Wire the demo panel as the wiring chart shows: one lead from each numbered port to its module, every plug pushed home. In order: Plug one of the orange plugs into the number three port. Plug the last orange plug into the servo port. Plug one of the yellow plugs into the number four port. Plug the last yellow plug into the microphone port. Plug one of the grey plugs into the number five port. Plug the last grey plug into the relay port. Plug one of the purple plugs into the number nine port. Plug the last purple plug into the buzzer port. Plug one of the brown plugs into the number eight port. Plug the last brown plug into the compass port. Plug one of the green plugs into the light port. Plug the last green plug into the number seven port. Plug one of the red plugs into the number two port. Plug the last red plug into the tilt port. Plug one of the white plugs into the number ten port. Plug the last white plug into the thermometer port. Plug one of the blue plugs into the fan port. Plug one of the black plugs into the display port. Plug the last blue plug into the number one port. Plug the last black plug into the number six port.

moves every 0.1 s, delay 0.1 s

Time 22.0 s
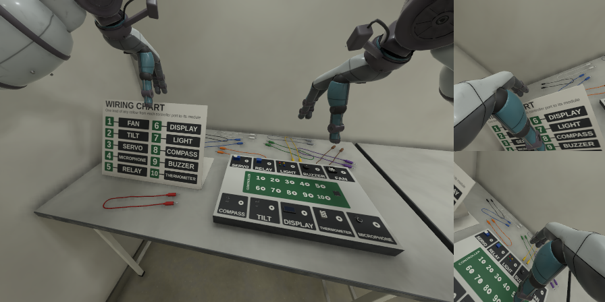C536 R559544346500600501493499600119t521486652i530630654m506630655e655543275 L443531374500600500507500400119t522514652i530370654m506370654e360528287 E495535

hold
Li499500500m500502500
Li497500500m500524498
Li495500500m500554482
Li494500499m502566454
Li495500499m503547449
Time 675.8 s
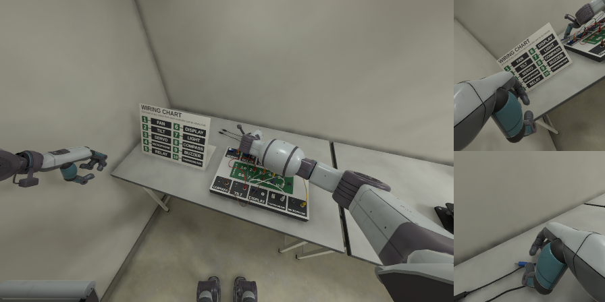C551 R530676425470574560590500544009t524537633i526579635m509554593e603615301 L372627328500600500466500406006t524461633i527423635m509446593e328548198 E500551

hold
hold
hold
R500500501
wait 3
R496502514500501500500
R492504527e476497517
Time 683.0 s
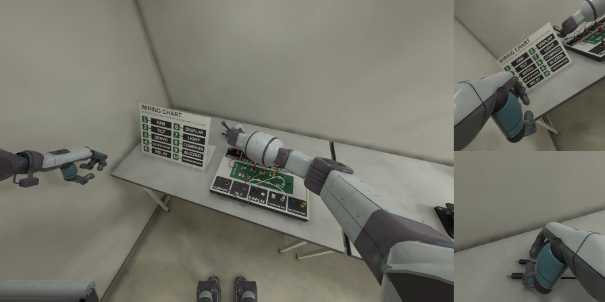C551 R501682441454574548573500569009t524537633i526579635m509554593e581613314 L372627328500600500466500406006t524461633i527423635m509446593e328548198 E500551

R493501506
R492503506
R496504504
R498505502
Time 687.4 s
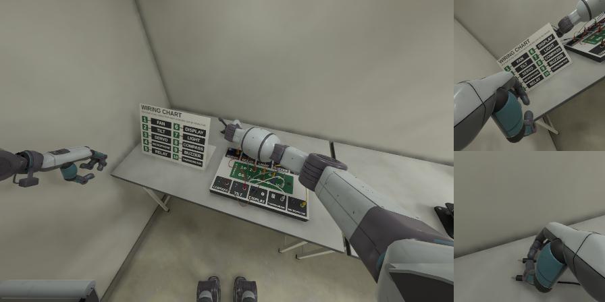C551 R496676446454574549572500569000t525542634i528568636m509554583e578610317 L372627328500600500466500406006t524461633i527423635m509446593e328548198 E500551

R500493501m500501498e503496502
R500499500
hold
Rt500506497m500501499
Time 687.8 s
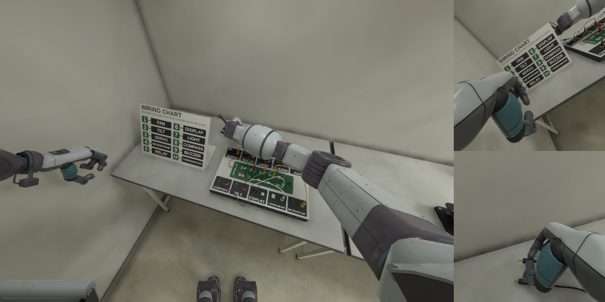C551 R497672446454574548572500569000t525542634i528568636m509555580e580608318 L372627328500600500466500406006t524461633i527423635m509446593e328548198 E500551

hold
R502497499
R507487495
R513476491
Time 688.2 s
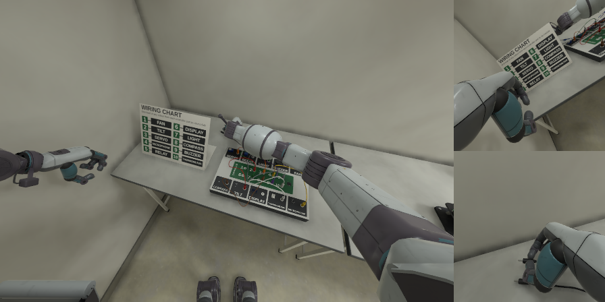C551 R497672445454574548572500569000t524542634i528568636m509556579e580608317 L372627328500600500466500406006t524461633i527423635m509446593e328548198 E500551

R518467487i501494497e532488496
R519462485t500507497i501493496e535485496
R520459486t500508496i501492496e535483496
R518460486t501509496i502491495e532484496
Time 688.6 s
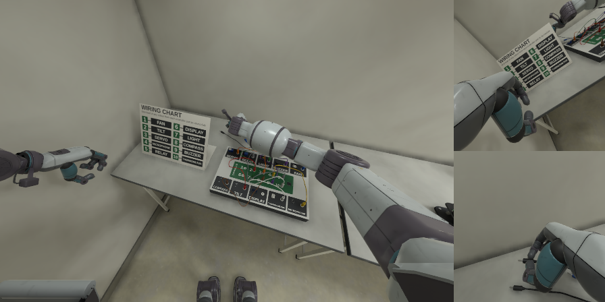C551 R503659441454574549572499569000t524542634i527568636m509556579e592604316 L372627328500600500466500406006t524461633i527423635m509446593e328548198 E500551

R516457488t501510495i502490494e529483497
R514455490t501512495i502489494e525481498
R512454492e521480500
R510453493e518480501
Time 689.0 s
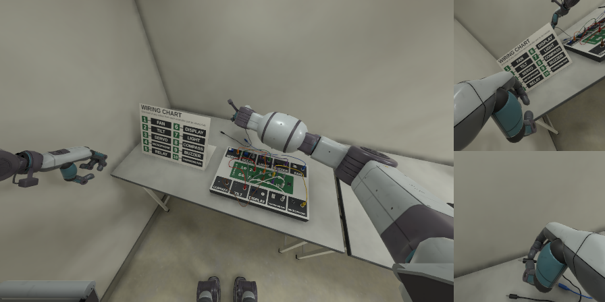C551 R510642435454574549572499569000t524542634i527568636m509556579e604598314 L372627328500600500466500406006t524461633i527423635m509446593e328548198 E500551

R507454494t501511494e514480503
R506453497e512479504
R504451498e509478506
R503453498e507479506
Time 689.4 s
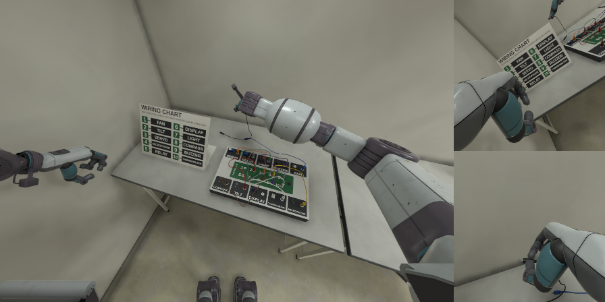C551 R514623433454574549572499569000t524543634i527568636m509556579e610590315 L372627328500600500466500406006t524461633i527423635m509446593e328548198 E500551

R501452499499499500500e504479507
R501451500e503479508
R500452500t501509496i502491495e502479508
R500453500t500505497i501494496m500501499e501479508
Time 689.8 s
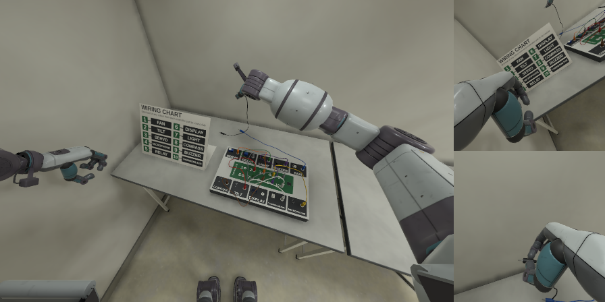C551 R515603432454574548572500569000t524543634i527568636m509556579e612581318 L372627328500600500466500406006t524461633i527423635m509446593e328548198 E500551

R500450500e500477508
R500452500i501494497e499477508
R500453500e498478509
R500453501e497478509
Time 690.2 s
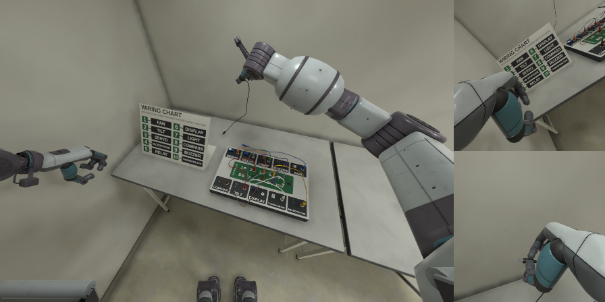C551 R515584432454575548572500569000t524542634i527568636m509556578e612572321 L372627328500600500466500406006t524461633i527423635m509446593e328548198 E500551

R499459500e497480507
R499464501e497482506
R500472500e497486505
R500483500e498492503
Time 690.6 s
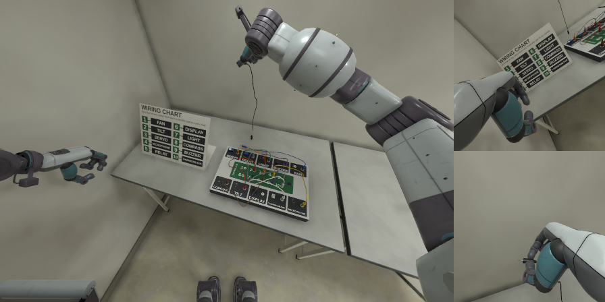C551 R515566432454574548572500569000t524542634i527568636m509556578e611564324 L372627328500600500466500406006t524461633i527423635m509446593e328548198 E500551

R500490500e499495502
hold
R500499500
hold
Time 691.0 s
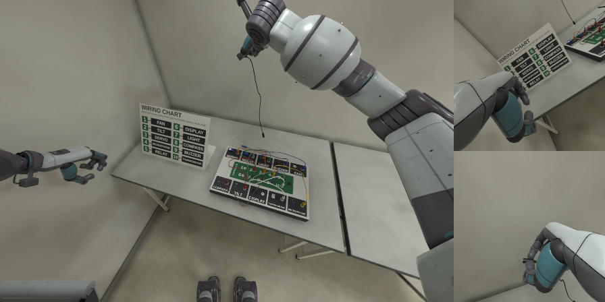C551 R515561432454575548572500569000t524542634i527568636m509556578e611561325 L372627328500600500466500406006t524461633i527423635m509446593e328548198 E500551

hold
hold
hold
hold
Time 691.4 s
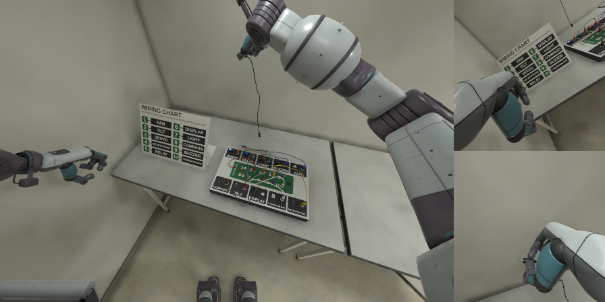C551 R515561432454575548572500569000t524542634i527568636m509556578e611561325 L372627328500600500466500406006t524461633i527423635m509446593e328548198 E500551

hold
hold
hold
hold
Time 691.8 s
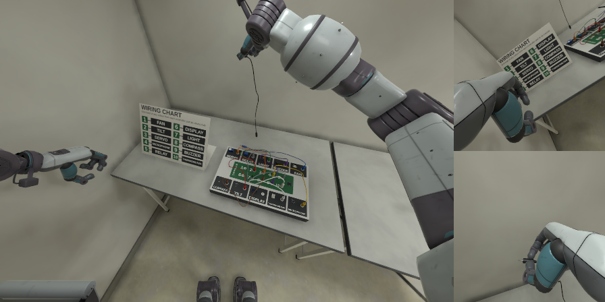C551 R515561432454575548572500569000t524542634i527568636m509556578e611561325 L372627328500600500466500406006t524461633i527423635m509446593e328548198 E500551

hold
hold
hold
hold
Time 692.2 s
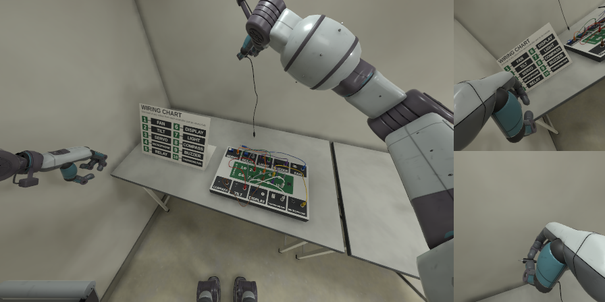C551 R515561432454575548572500569000t524542634i527568636m509556578e611561325 L372627328500600500466500406006t524461633i527423635m509446593e328548198 E500551

hold
hold
hold
hold
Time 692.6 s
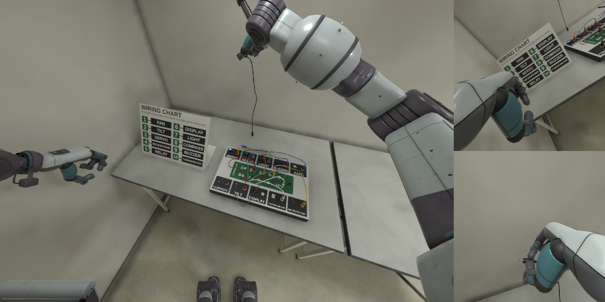C551 R515561432454575548572500569000t524542634i527568636m509556578e611561325 L372627328500600500466500406006t524461633i527423635m509446593e328548198 E500551

hold
hold
hold
hold
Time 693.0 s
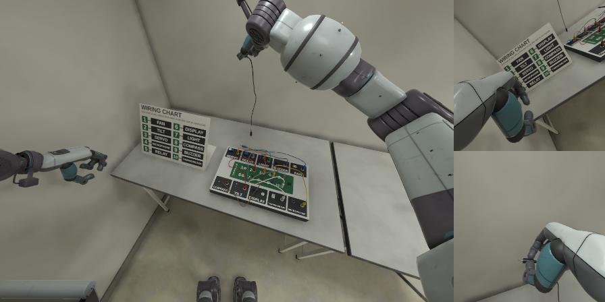C551 R515561432454575548572500569000t524542634i527568636m509556578e611561325 L372627328500600500466500406006t524461633i527423635m509446593e328548198 E500551

hold
hold
hold
hold
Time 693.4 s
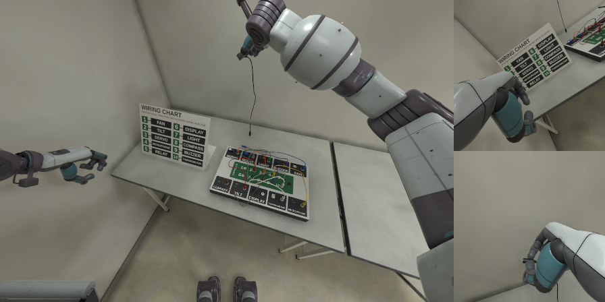C551 R515561432454575548572500569000t524542634i527568636m509556578e611561325 L372627328500600500466500406006t524461633i527423635m509446593e328548198 E500551

hold
hold
hold
hold
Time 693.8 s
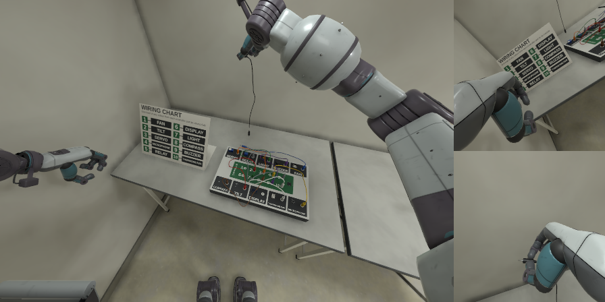C551 R515561432454575548572500569000t524542634i527568636m509556578e611561325 L372627328500600500466500406006t524461633i527423635m509446593e328548198 E500551

hold
hold
hold
hold
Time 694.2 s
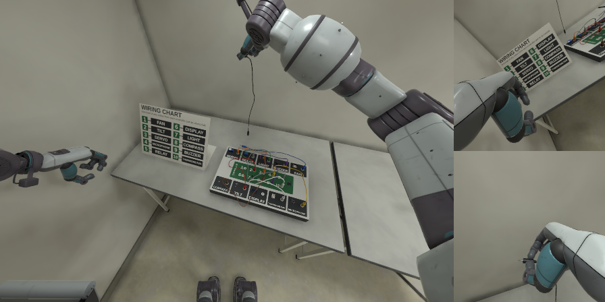C551 R515561432454575548572500569000t524542634i527568636m509556578e611561325 L372627328500600500466500406006t524461633i527423635m509446593e328548198 E500551

hold
hold
hold
hold
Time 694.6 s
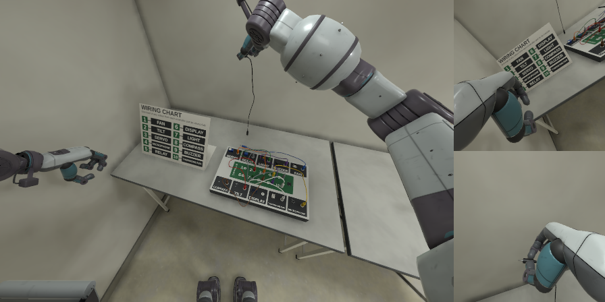C551 R515561432454575548572500569000t524542634i527568636m509556578e611561325 L372627328500600500466500406006t524461633i527423635m509446593e328548198 E500551

hold
hold
hold
hold
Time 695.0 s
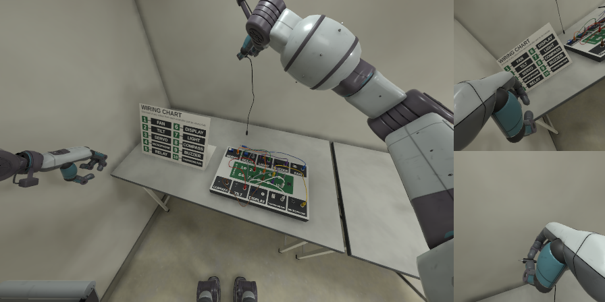C551 R515561432454575548572500569000t524542634i527568636m509556578e611561325 L372627328500600500466500406006t524461633i527423635m509446593e328548198 E500551

hold
hold
hold
hold
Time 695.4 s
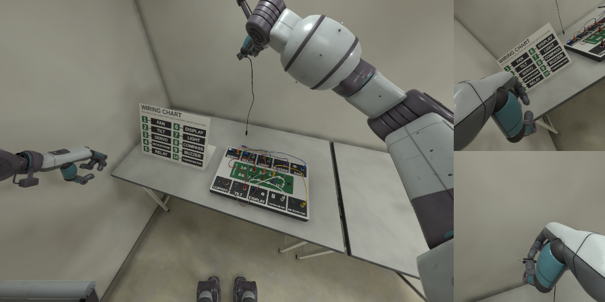C551 R515561432454575548572500569000t524542634i527568636m509556578e611561325 L372627328500600500466500406006t524461633i527423635m509446593e328548198 E500551

hold
hold
hold
hold
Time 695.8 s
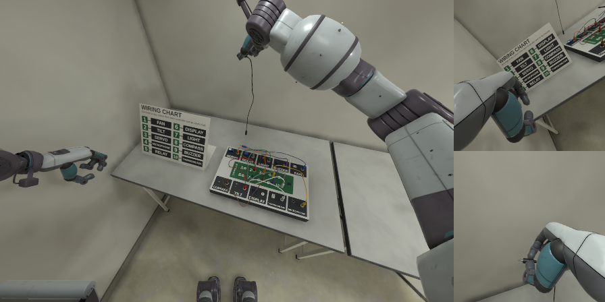C551 R515561432454575548572500569000t524542634i527568636m509556578e611561325 L372627328500600500466500406006t524461633i527423635m509446593e328548198 E500551

hold
hold
hold
hold
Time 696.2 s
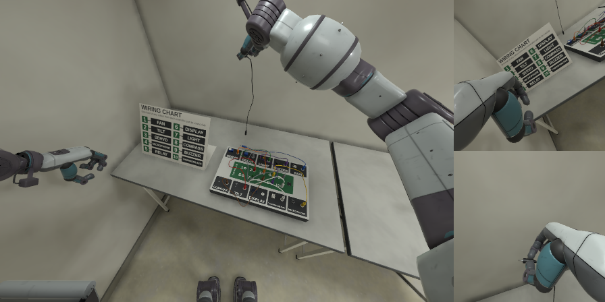C551 R515561432454575548572500569000t524542634i527568636m509556578e611561325 L372627328500600500466500406006t524461633i527423635m509446593e328548198 E500551

R502514491
R504528482500499500500
R507540476500493500500i501494496e525521478
R508539476500487501500t500505498e533518472
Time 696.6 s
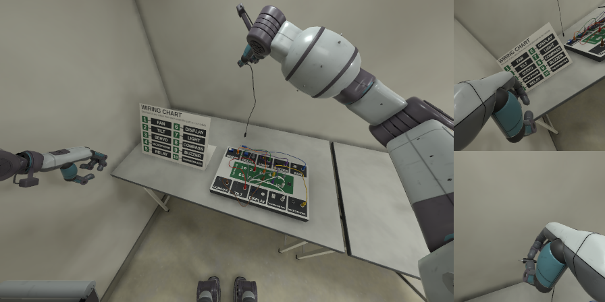C551 R516568427453575547571500570000t524542634i527568636m509556578e613565322 L372628328500600500466500406006t524461633i527423635m509446593e328548198 E500551

R508537477500482501500t500507498i502493496e535515469
R507535479500480500500t500508497i502492496e533514470
R506530481500479500500t500509496i501491495e530509471
R505528483500479501500t500510495i501490494e526506474
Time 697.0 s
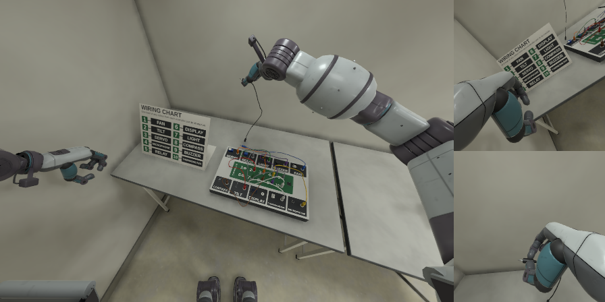C551 R518583418444575535552499586000t524542634i528568636m509556578e626571311 L372627328500600500466500406006t524461633i527423635m509446593e327548198 E500551

R504525485500479501500t501511495i502489493e523503476
R505525486499480501500e520501479
R505523486499480501500e517498482
R504524487500479501500e515498485
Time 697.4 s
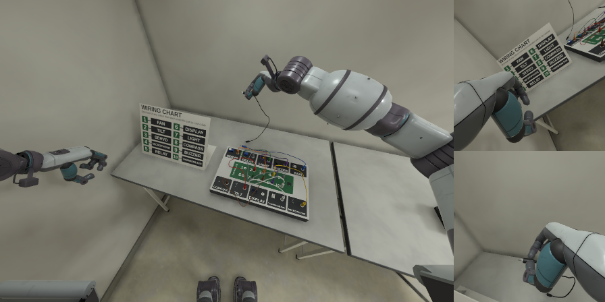C551 R519594411436575517526500597000t524543634i527568636m509556578e635573302 L372627328500600500466500406006t524461633i527423635m509446593e328548198 E500551

R504523487500479501500e512498488
R504522488500479501500e509498491
R504521488500480501500e506498493
R504522488500480501500
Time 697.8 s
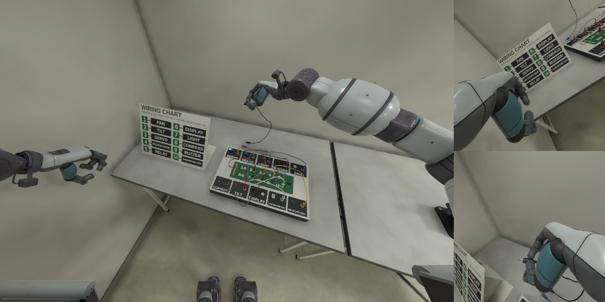C551 R521603404434575498497500600000t524543634i527568636m509556578e640572297 L372627328500600500466500406006t524461633i527423635m509446593e328548198 E500551

R503522487500480501500
R503522487500479501500
R503522487499479501500
R503523487499479501500
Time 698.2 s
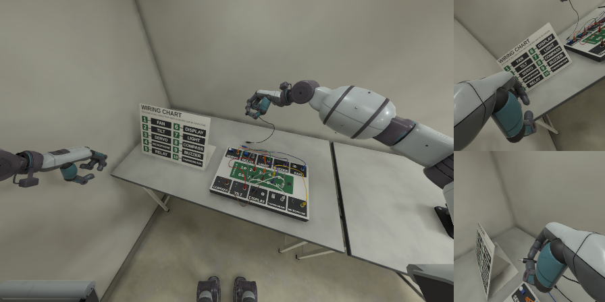C551 R522612398437575480469499595000t524543634i527568636m509556578e640574295 L372627328500600500466500406006t524461633i527423635m509446593e328548198 E500551

R502524487500479501500
R502524486500480501500
R502524485499480500500
R503526484499480500500
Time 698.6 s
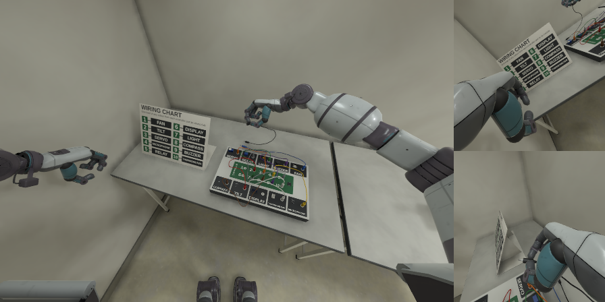C551 R523622391445574463444499583000t524542634i527568636m509556578e636582297 L372627328500600500466500406006t524461633i527423635m509446593e328548198 E500551

R503528483500479500500e484513509
R504532481500479500500e485512508
R504535479500480500500
R504537478499482500500
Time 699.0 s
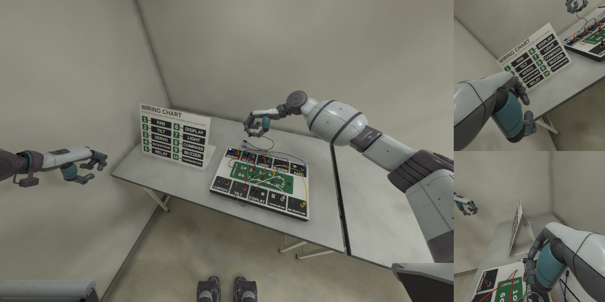C551 R526634383458575449422499563000t524542634i527568636m509556578e630588299 L372627328500600500466500406006t524461633i527423635m509446593e328548198 E500551

R502525485499488500500
hold
R501500500500499499500
R500500499t501508496i502492495
